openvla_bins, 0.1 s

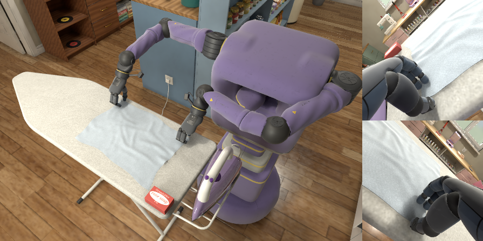R -283 -90 1189, -1 67 74, -57 61 -56, 27, tips 17 18 106, 26 61 106, 7 61 106. L 21 68 1046, -1 68 74, 56 -61 56, 27, tips 17 -18 105, 26 -61 106, 7 -61 106. Camera 1713, 0 -67 -74

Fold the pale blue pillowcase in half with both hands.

128 128 128 128 128 128 66 128 130 128 128 126 128 128 126 128 128 128 127 128 128 128 37 128 126 128 128 130 128 128 130 128
